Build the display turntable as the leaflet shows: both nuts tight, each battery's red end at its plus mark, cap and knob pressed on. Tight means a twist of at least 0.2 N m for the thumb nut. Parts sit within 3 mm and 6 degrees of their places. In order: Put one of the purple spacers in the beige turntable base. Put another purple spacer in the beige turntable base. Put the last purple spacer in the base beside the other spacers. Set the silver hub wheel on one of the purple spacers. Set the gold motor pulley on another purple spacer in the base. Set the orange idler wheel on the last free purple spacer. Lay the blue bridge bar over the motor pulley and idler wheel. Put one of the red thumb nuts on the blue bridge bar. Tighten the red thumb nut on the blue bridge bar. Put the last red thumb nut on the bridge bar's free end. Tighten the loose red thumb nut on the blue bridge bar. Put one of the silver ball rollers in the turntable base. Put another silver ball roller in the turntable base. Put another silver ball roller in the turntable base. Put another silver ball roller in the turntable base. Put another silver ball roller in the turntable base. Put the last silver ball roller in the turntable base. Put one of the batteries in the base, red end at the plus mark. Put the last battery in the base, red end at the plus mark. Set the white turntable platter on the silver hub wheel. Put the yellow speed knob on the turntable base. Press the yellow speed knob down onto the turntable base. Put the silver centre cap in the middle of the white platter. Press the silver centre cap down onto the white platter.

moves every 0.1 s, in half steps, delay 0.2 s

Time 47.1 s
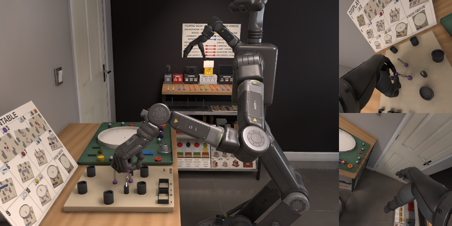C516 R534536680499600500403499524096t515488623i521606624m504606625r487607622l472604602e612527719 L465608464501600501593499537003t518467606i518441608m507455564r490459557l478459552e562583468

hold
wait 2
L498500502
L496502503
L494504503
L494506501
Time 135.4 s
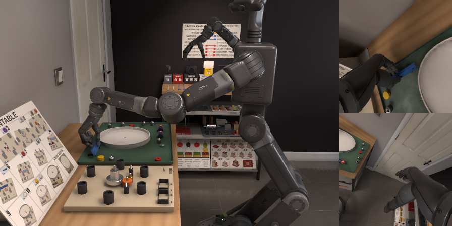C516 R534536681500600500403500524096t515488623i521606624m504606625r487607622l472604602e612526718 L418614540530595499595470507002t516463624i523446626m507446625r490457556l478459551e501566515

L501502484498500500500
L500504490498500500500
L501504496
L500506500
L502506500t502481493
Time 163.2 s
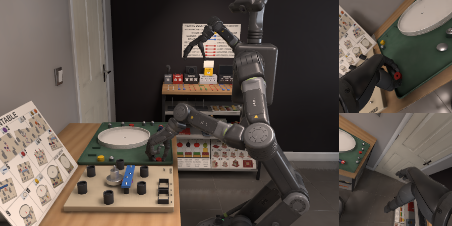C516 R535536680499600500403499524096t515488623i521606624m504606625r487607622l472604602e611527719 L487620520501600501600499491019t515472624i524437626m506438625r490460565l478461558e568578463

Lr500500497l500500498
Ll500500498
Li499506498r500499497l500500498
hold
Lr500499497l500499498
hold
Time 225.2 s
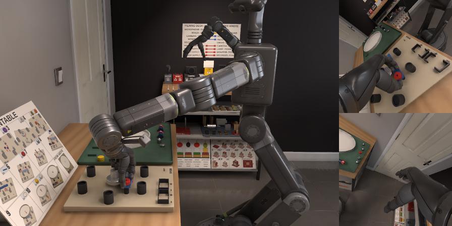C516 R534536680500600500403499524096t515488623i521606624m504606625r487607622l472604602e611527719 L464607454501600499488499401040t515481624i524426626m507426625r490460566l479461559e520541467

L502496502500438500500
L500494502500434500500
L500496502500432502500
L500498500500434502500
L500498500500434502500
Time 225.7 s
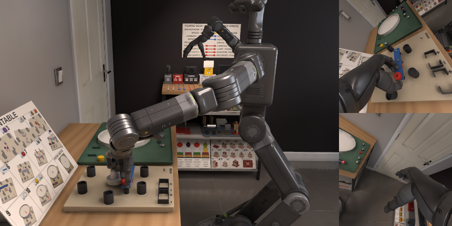C516 R534536680500600500403499524096t515488623i521606624m504606625r487607622l472604602e611527719 L464607454502600499540498408040t515481624i524426626m507426625r490460566l479461559e538536455

L500498500500434500500
L500498500500434500500
L500500502500434500500
L498498502500436500500
L500498502498436500500
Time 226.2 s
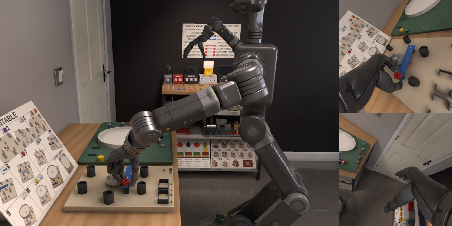C516 R534536680499600501403499524096t515488623i521606624m504606625r487607622l472604602e611527719 L465607454502600500584498446040t515481624i524426626m507426625r490460566l479461559e553529450

L500498502498438500500
L498498502500444502500
L496498503502446502500
L498498502500448500500
L498498502500448500500
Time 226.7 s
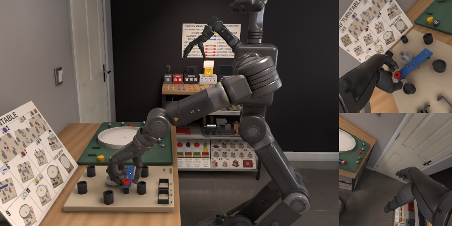C516 R534536680499600501403499524096t515488623i521606624m504606625r487607622l472604602e611527719 L465607454501600501600499496040t515481624i524426626m507426625r490460566l479461559e558525449

L498498502500444500500
L496498501500438500500
L496496499498434500500
L496496499498434500500
L496498501500434500500
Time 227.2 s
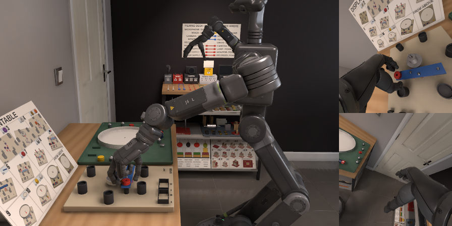C516 R534536680499600501403499524096t515488623i521606624m504606625r487607622l472604602e611527719 L465607454501600501589498546040t515481624i524426626m507426625r490460566l479461559e556526449

L498500502500434500500
L498500502500434500500
L500500502500434500500
L500500502500434498500
L500502502500434498500
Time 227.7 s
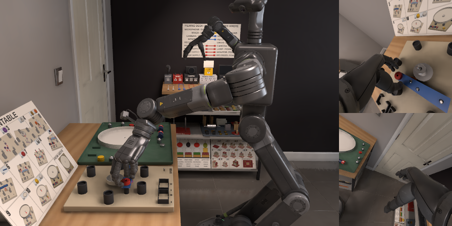C516 R534536680499600501403499524096t515488623i521606624m504606625r487607622l472604602e611527719 L465607454499600502548499588040t515481624i524426626m507426625r490460566l479461559e548532451

L498502502500434498500e449524522
L498500502500434500500
L498498502500436500500
L500500502500436498500
L500498502500434498500
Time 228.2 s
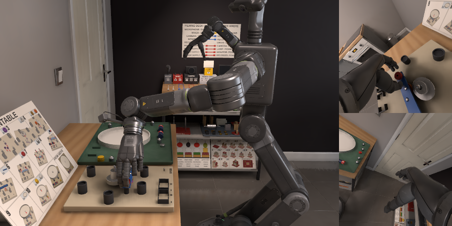C516 R534536680499600500403499524096t515488623i521606624m504606625r487607622l472604602e611527719 L465607455499600501491498600040t515481624i524426626m507426625r490460566l479461559e535538456

L498498502500434500500
L500498502500436500500
L500498500500436498500
L500498500500434498500
L498500502500436500500e462510534
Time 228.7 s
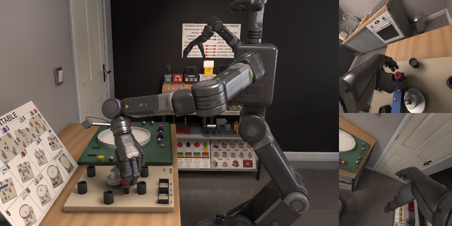C516 R534536680499600500403499524096t515488623i521606624m504606625r487607622l472604602e611527719 L464607455499600501437499578040t515481624i524426626m507426625r490460566l479461559e525544464

L500500502500442500500
L500502502500454500500
L500502502500468500500
hold
hold
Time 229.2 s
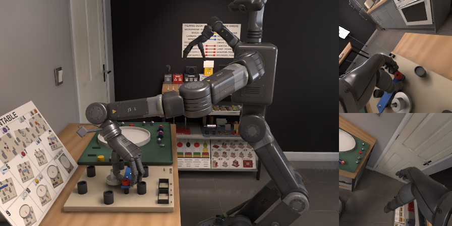C516 R534536680500600500403499524096t515488623i521606624m504606625r487607622l472604602e612526718 L464607455499600500409499541040t515481624i524426626m507426625r490460566l479461559e517546471

hold
Lt500495500i500506500m500505500
hold
Li500506500m500505500
Lt499496500i500506500m500505500
Lt499496500i500506500m500505500
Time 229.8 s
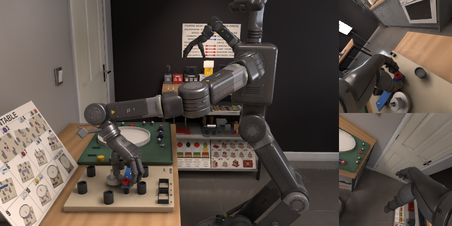C516 R534536680500600500403499524096t515488623i521606624m504606625r487607622l472604602e612526718 L464607455499600500408499540031t516477624i524431626m507430625r490460566l479461559e517547472

Lt500496500i500506500m500505500
Lt500496500i500501500m500505500
Lt500501500m500505500
Lt500496499i499505499m500502499
Lt501485496i498511497m499506497r500500498l500500498
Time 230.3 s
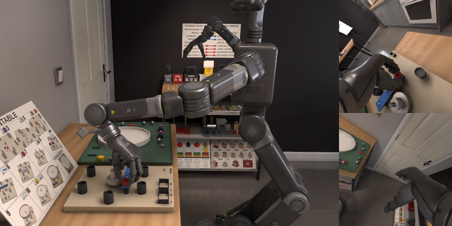C516 R534536680500600500403499524096t515488623i521606624m504606625r487607622l472604602e612526718 L464607455499600500408499540020t515473624i524437626m507438625r490460566l479461559e517547471

Lt502477493i498514496m499509496r500500497
Lm499509496r500500497l500500497
Lt503477493i498513496m500510496r500500497
Li497514495r500500497l501499498
Lt503477492r500500497l501499498
Lt504476492m499511495r500499497l500499498
L500498500500506500500t504476491i497515495l500500498
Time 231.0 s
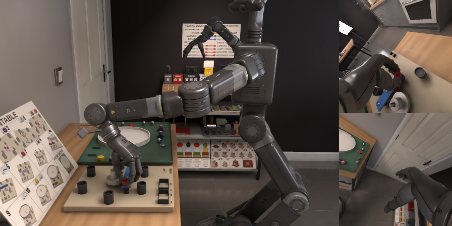C516 R534536680500600500403499524096t515488623i521606624m504606625r487607622l472604602e612526718 L464607455499600500408499540017t514471624i525438626m507438625r490460561l479460555e517547471

L500498500500516500500t504475491r500499497l500500498
L500498500500526500500m500511495l500499498e513488483
L500498500500534500500t503474491i496516494m500512495r500499498l500499498
L500496500500538500500t503473489i496517493m500513494
L500498500500540500500t504471488i496518493r500499499
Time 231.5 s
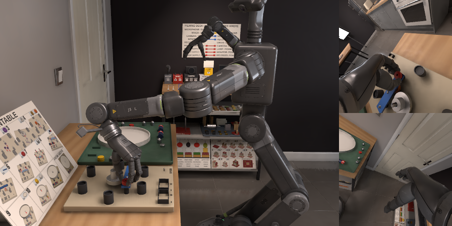C516 R534536680500600500403499524096t515488623i521606624m504606625r487607622l472604602e611527719 L464607455499600500415499552017t515470624i525438626m506439625r490459557l478459552e519545469

L500498500500540500500r499498499
L498496500500540500500
L498498500500540500500
L498498500500540502500
L498498500500540502500
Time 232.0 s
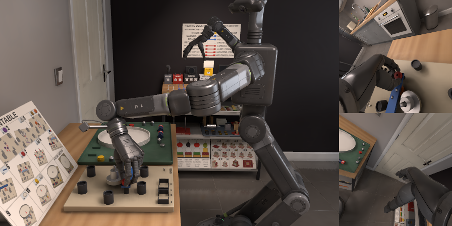C516 R534536680500600500403499524096t515488623i521606624m504606625r487607622l472604602e611527719 L464607455499600501438499579017t515470624i525439626m507439625r490457556l478458551e525543464

L498498500500540500500
L498496500500540500500
L498496500500540500500
L498496500500540500500
L498496500500540500500
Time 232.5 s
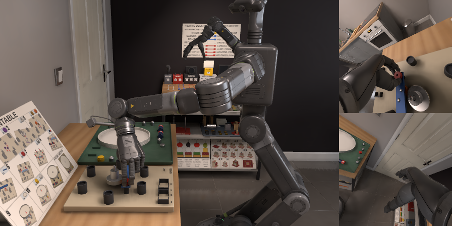C516 R534536680500600500403499524096t515488623i521606624m504606625r487607622l472604602e611527719 L465607455499600501471499596017t515470624i525439626m507439625r490457556l478458551e532540459

L498496500500540500500
L498498500500540502500
L498498500500540502500
L498498500500540500500
L498498500500540500500
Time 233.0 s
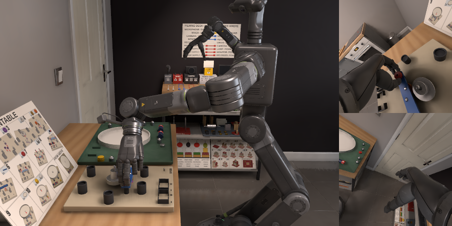C516 R534536680499600500403499524096t515488623i521606624m504606625r487607622l472604602e611527719 L465607455499600501506499600017t515470624i525439626m507439625r490457556l478458551e539537455

L498498502500540500500
L498498500500538500500
L498498500500538500500
L498496500500540500500
L496496501500540500500
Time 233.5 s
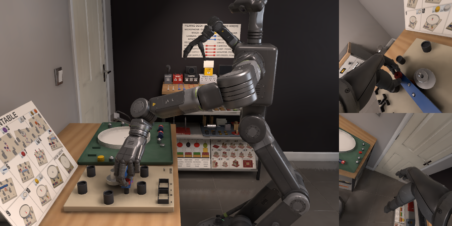C516 R534536680499600500403499524096t515488623i521606624m504606625r487607622l472604602e611527719 L465607454500600501541499591017t515471624i525439626m507439625r490457556l478458551e546533451

L498498500500540500500
L498496502500540500500
L498496502500540500500
L496498503502540500500
L496498503502540500500
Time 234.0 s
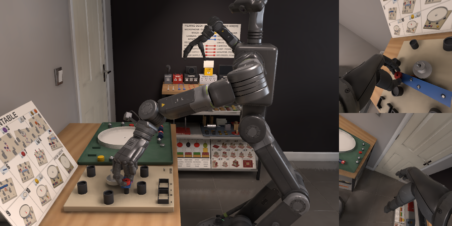C516 R534536680499600501403499524096t515488623i521606624m504606625r487607622l472604602e611527719 L465607454501600501571499570017t515471624i525439626m507439625r490457556l478458551e553529450

L498496502500540502500
L498498502500538502500
L496498503500538500500
L496498503500540500500
L498498502500540500500
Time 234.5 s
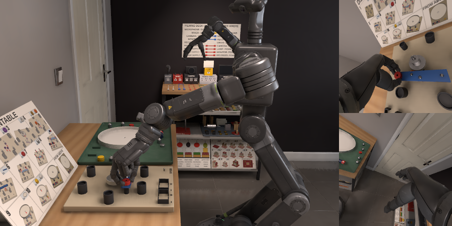C516 R534536680499600501403499524096t515488623i521606624m504606625r487607622l472604602e611527719 L465607454501600501591499541016t515471624i525439626m507439625r490457556l478458551e557526449

L499498504500540500500
L499498504500540500500
L499498504500540500500
L499498504500540500500
L499498504500542498500
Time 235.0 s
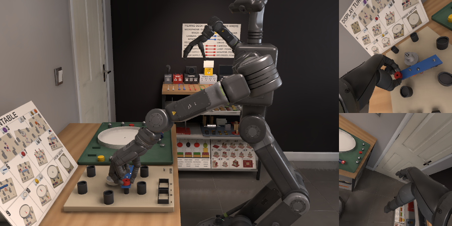C516 R534536680499600501403499524096t515488623i521606624m504606625r487607622l472604602e611527719 L465607454501600501600499507016t515471624i525439626m507439625r490457556l478458551e558524449

L499498504500542498500
L501498504500540500500
L499498504500540500500
L499498504500540500500
L499498504500542500500
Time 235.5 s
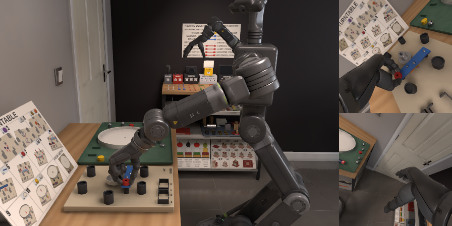C516 R534536680499600501403499524096t515488623i521606624m504606625r487607622l472604602e611527719 L464607454501600501596499471016t515470624i525439626m507439625r490457556l478458551e556527449

L498500502498542500500
L500500502498542500500
L501500504500540500500
L501500504500540500500
L501500504500540500500
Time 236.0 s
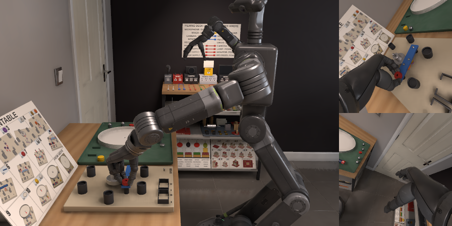C516 R534536680499600501403499524096t515488623i521606624m504606625r487607622l472604602e611527719 L464607454501600500579499439016t515470624i525439626m507439625r490457556l478458551e550531450

L501500504500540498500
L501500504500540498500e462514515
Re500498500 L501500504498540498500
L501500504498540500500
L501500504500540500500e459514520
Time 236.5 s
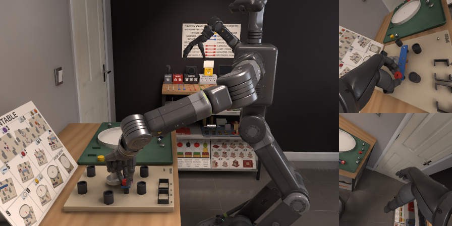C516 R534536680499600501403499524096t515488623i521606624m504606625r487607622l472604602e612526719 L464607454501600500552499415016t515470624i525439626m507439625r490457556l478458551e541535454

L500498502500540498500
L500498502500540498500
L500498502498540498500
L501498504498540500500
L502498502498540500500
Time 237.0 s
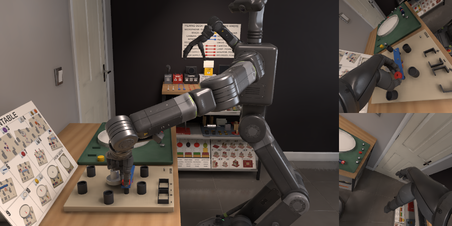C516 R534536680500600501403499524096t515488623i521606624m504606625r487607622l472604602e611527719 L464608454501600500519499402016t515471624i525439626m507439625r490457556l478458551e530539460

L502498502500540500500
L502498502500532498500
L501498504500524498500
L501498504498514498500
Lt505470488i495518493m499512495
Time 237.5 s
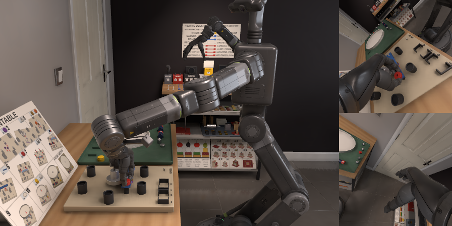C516 R534536680500600501403499524096t515488623i521606624m504606625r487607622l472604602e611527719 L464608454500600499486499401016t515471624i525439626m507439625r490457556l478458551e519542468

hold
hold
hold
Lt503475491i499514495m499509496
L502498502t501490498i500506499m500503499
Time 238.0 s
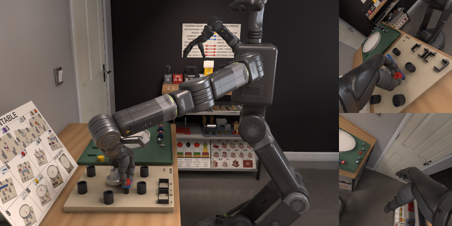C516 R534536680500600501403499524096t515488623i521606624m504606625r487607622l472604602e611527719 L464607454501600499482499402017t516471624i523439626m506440625r490457556l478458551e518542469

Lt500501500i500499500m500499500
L502498500t500501500m501498500
L502498500t500501500i499498500m500498500
Lt500501500i499498500m500498500
Lt500504500i499494500m500495500r500501501l500500501
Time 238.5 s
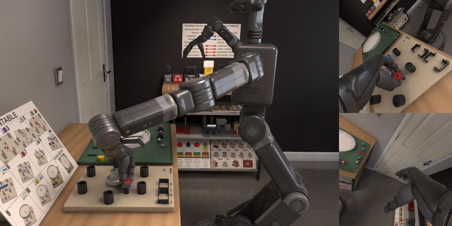C516 R534536680500600500403499524096t515488623i521606624m504606625r487607622l472604602e611527719 L464607454501600499482499402021t516474625i523437626m506438625r490457556l478458551e518542469

Lt500509499i500489499m500489500r500502504
Lt500507499m500490500r500501503l501502505
Lt500503500i501494500r500501506l500501503
Li501498500l501503504
Lr500500502l501502503
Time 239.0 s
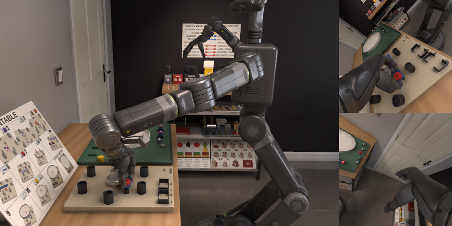C516 R534536680500600501403499524096t515488623i521606624m504606625r487607622l472604602e611527719 L464607454501600498482499402040t516482624i523426625m506427625r490458559l478460554e519542469

Lr500500502l501501503
Lr500500502
hold
Lr500500502l500499501
L500498502500498500500
L500498502500488500500r500501501
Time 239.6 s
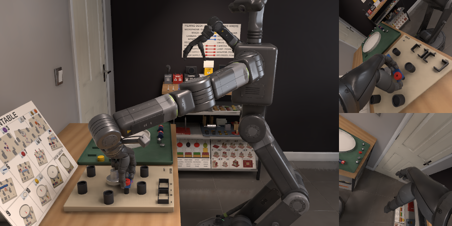C516 R534536680500600500403499524096t515488623i521606624m504606625r487607622l472604602e611527719 L464607454501600498482498402040t516481624i524425625m506426625r490459565l479461559e519542469

L500498502500474500500
L500496502500458502500
L500494502500444502500
L500494502500436500500
L500494502500434500500
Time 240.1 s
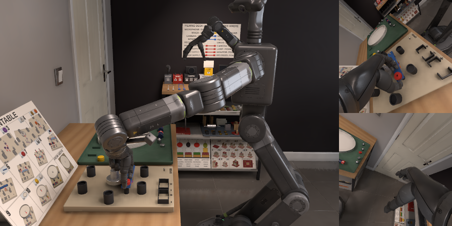C516 R534536680500600500403499524096t515488623i521606624m504606625r487607622l472604602e611527719 L464607454501600498510498401040t516481624i524425625m506426625r490460566l479461559e529540460

L500496502500434502500
L500496500500434502500
L500498500500434502500
L498498500500434502500
L498498500500434502500
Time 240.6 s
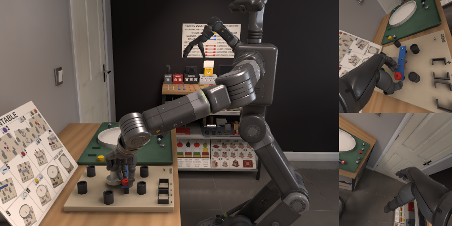C516 R534536680500600500403499524096t515488623i521606624m504606625r487607622l472604602e611527719 L464607454502600499564498423040t516481624i524425625m506426625r490460566l479461559e547532451

L498498500500434500500
L500498500500436500500
L498498500500436500500
L498498502500440500500e522488496
L499498504500446500500
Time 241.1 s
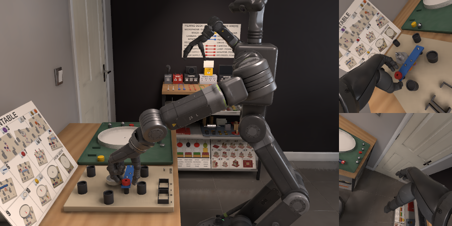C516 R534536680499600501403499524096t515488623i521606624m504606625r487607622l472604602e611527719 L465607453502600500596498471040t516481624i524425625m506426625r490460566l479461559e556526449

L498498502500448502500
L498498500500446500500
L498498502500444500500
L498498502500440500500
L498498500500436500500
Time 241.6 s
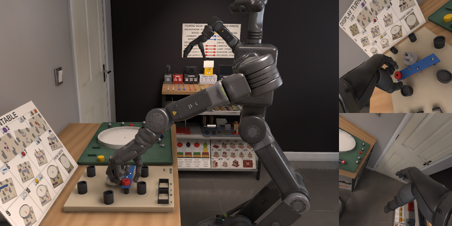C516 R534536680499600501403499524096t515488623i521606624m504606625r487607622l472604602e611528719 L465607454502600501598498519040t516481624i524425625m506426625r490460566l479461559e558524449

L496498499500434500500
L496498501498434500500
L498500502498434500500
L498500502500434500500
L498498500500434500500
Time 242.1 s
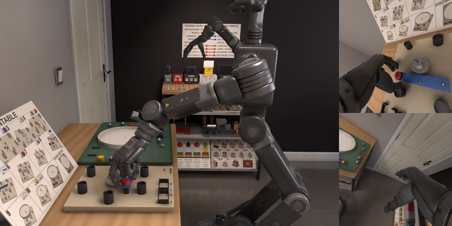C516 R534536680499600501403499524096t515488623i521606624m504606625r487607622l472604602e611528719 L465607454500600501571499570040t516481624i524425625m506426625r490460566l479461559e553529450

L500498500500434498500
L500500502500434498500e452524517
L500500502500436500500
L498500502500436500500
L501504504500434498500
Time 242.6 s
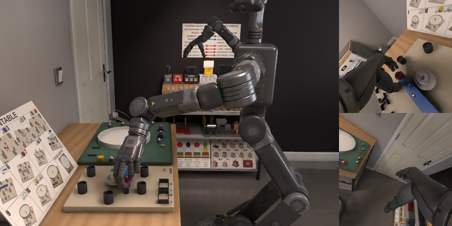C516 R534536680499600500403499524096t515488623i521606624m504606625r487607622l472604602e612526718 L465606454499600502520499598040t516481624i524425625m506426625r490460566l479461559e542535453

L498500502500436498500
L498498502500436498500e452518527
L498498502500434500500
L498496500500436500500
L500498500500436498500
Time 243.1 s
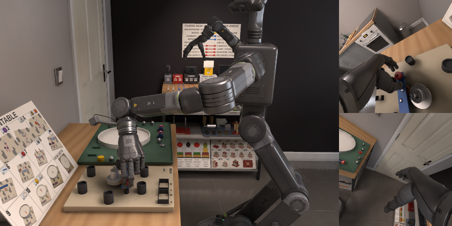C516 R534536680500600501403500524096t515488623i521606624m504606625r487607622l472604602e611527719 L464607455499600501462498592040t516481624i524425625m506426625r490460566l479461559e529541460

L500498500500436500500
L500500500500436500500
L498500500500438500500
L498502502500446498500
L500500502500460500500e478500522
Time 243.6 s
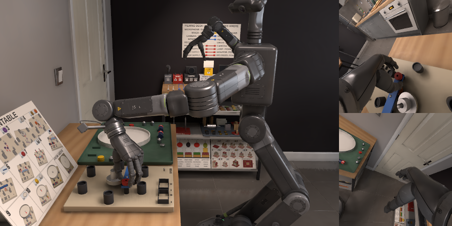C516 R534536680499600501403499524096t515488623i521606624m504606625r487607622l472604602e611527719 L464607455498600501417498556040t516481624i524425625m506426625r490460566l479461559e520546468

L500500502500478500500
hold
hold
hold
hold
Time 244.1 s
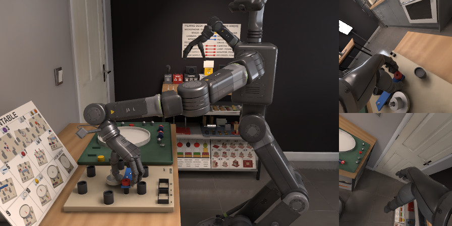C516 R534536680500600500403499524096t515488623i521606624m504606625r487607622l472604602e612526718 L464607455499600500408499540040t516481624i524425625m506426625r490460566l479461559e516546472

Lt499495500i500505500m500504500
hold
Lt500495500i500505500m500504500
Lt500496500i500505500m500504500
Lt500496500i500505500m500504500
Lt500496500i500505500m500504500
Lt500495500i500505500m500504500
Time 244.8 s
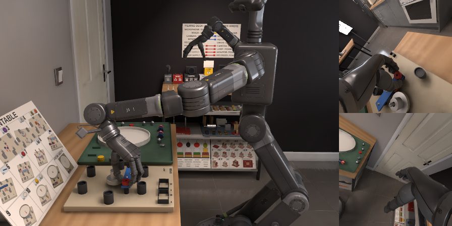C516 R534536680500600500403499524096t515488623i521606624m504606625r487607622l472604602e612526718 L464607455499600500408499540027t515475624i524433625m506432625r490460566l479461559e516546472

Lt500495500i500505500m500504500
Lt500501500i500500499m500504501
Lt500494498i499503499m500501499
Lt501482494i499509497m500506497r500499498l500500498
Lt502476492i498512497m499509496r500500497
Lr500500497l501500497
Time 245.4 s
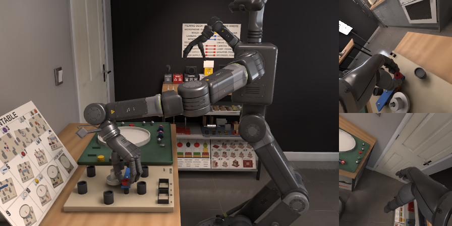C516 R534536680500600500403499524096t515488623i521606624m504606625r487607622l472604602e612526718 L464607455499600500408499540020t515472624i524437625m506436625r490460566l479461559e516546472

Lm500509496r500500497
Lr500500497l501499498
Lt502477492i499512496r500500497l500500498
L502498502500506500500
L502498502500516500500r500499497l500500498
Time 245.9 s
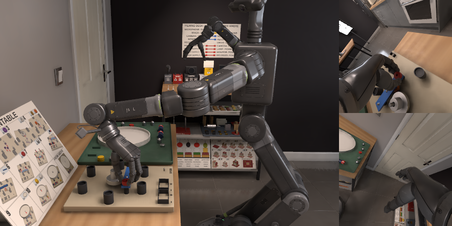C516 R534536680500600500403499524096t515488623i521606624m504606625r487607622l472604602e612526718 L464607455499600500408499540018t515470624i523437625m506437625r490460561l479460555e516546472

L502498500500528500500
L502498500500536500500
L502498502500538500500i497511496r500499498l500499498
L500500502500540500500t503476491i497512496m499509496
L500498502500540500500t503473489i497513495m499511495
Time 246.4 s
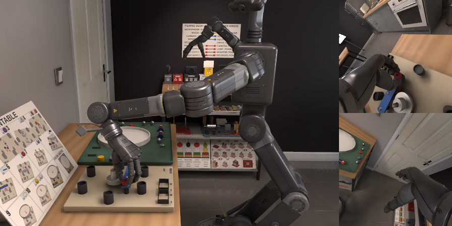C516 R534536680500600500403499524096t515488623i521606624m504606625r487607622l472604602e612526718 L464607455499600501419499558017t515470624i525438625m507437624r490459558l479460553e520545468

L502498502500540500500t504470488i497515494m499512494r500499499l500499499
L502498500500540500500
L502498500500540500500i498516494m500512495
L502498500500540500500t503470488
L502498500500540500500
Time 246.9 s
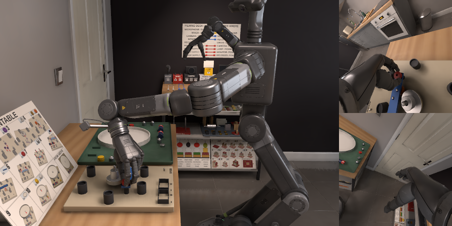C516 R534536680500600500403499524096t515488623i521606624m504606625r487607622l472604602e612526718 L464607455499600501445499583017t516470624i523438625m505438624r490458556l478458551e526543463

L502500500500538500500
L500500500500540500500
L500498500500540500500
L500498500500540500500
L500500498500540500500
